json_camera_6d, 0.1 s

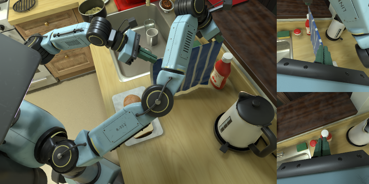R 299 -200 714, 71 27 65, 18 82 -54, 2. L 53 -120 696, 86 35 37, -13 85 -52, 2. Camera 839, -10 -53 -84
{"right": {"position": [0.299, -0.200, 0.714], "rotation": [0.685, -0.500, -0.530, 0.181, 0.822, -0.540], "gripper": 0.002}, "left": {"position": [0.053, -0.120, 0.696], "rotation": [0.497, -0.396, -0.772, -0.125, 0.848, -0.516], "gripper": 0.002}}

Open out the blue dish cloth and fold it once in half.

{"right": {"position": [0.300, -0.201, 0.714], "rotation": [0.684, -0.500, -0.531, 0.182, 0.822, -0.540], "gripper": 0.003}, "left": {"position": [0.052, -0.120, 0.695], "rotation": [0.498, -0.396, -0.772, -0.127, 0.847, -0.516], "gripper": 0.004}}
